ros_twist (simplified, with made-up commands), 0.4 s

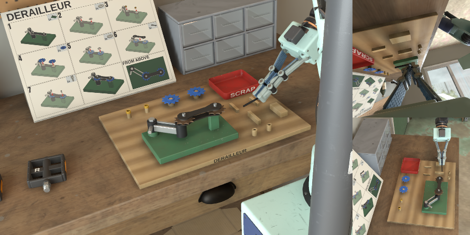R 436 -89 970, -9 79 -61, -99 -10 1, 3. Base. Camera -425 452 1555, 79 -29 -53, -40 -91 -9

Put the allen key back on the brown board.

twist: {linear: {x: -0.015, y: -0.049, z: -0.089}, angular: {x: 0.38, y: -0.01, z: -0.21}}
gripper: {position: 0.000}
cmd_vel: {linear: {x: 0.000, y: 0.000}, angular: {z: 0.000}}
